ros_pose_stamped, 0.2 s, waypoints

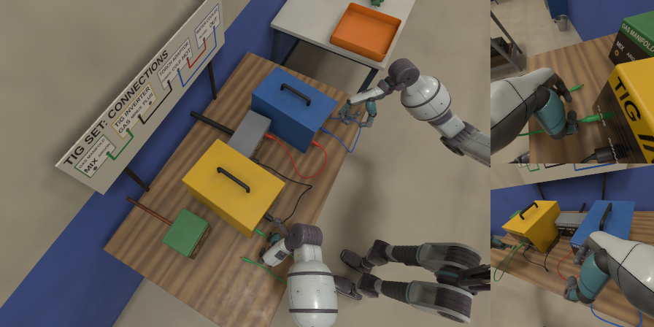R 532 -327 268, -24 61 -75, 97 10 -23, 19, tips 24 31 133, 25 86 135, 9 55 94. L 632 234 86, 36 -27 -89, -1 -96 29, 11, tips 24 -36 133, 26 -81 135, 9 -54 93. Base. Camera 648 390 1211, 19 -35 -92, -88 -48 0
right_pose: {position: {x: 0.5318, y: -0.3269, z: 0.2683}, orientation: {x: -0.655, y: -0.669, z: -0.142, w: 0.320}}
right_gripper: {position: 0.0192}
right_thumb: {thumb_x: 0.0236, thumb_y: 0.0306, thumb_z: 0.1332}
right_index: {index_x: 0.0252, index_y: 0.0858, index_z: 0.1352}
right_middle: {middle_x: 0.0087, middle_y: 0.0548, middle_z: 0.0936}
left_pose: {position: {x: 0.6316, y: 0.2341, z: 0.0864}, orientation: {x: 0.973, y: 0.024, z: 0.180, w: 0.143}}
left_gripper: {position: 0.0112}
left_thumb: {thumb_x: 0.0238, thumb_y: -0.0360, thumb_z: 0.1332}
left_index: {index_x: 0.0261, index_y: -0.0812, index_z: 0.1350}
left_middle: {middle_x: 0.0089, middle_y: -0.0540, middle_z: 0.0930}
base: {forward: 0.0000, left: 0.0000, turn_left: 0.000}

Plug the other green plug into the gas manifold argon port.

right_pose: {position: {x: 0.5315, y: -0.3266, z: 0.2694}, orientation: {x: -0.655, y: -0.669, z: -0.142, w: 0.320}}
left_pose: {position: {x: 0.6255, y: 0.2504, z: 0.0828}, orientation: {x: 0.970, y: 0.037, z: 0.227, w: 0.082}}
left_gripper: {position: 0.0113}
left_thumb: {thumb_x: 0.0239, thumb_y: -0.0352, thumb_z: 0.1332}
left_index: {index_x: 0.0261, index_y: -0.0811, index_z: 0.1349}
left_middle: {middle_x: 0.0089, middle_y: -0.0540, middle_z: 0.0923}
base: {forward: 0.0001, left: 0.0002, turn_left: 0.000}
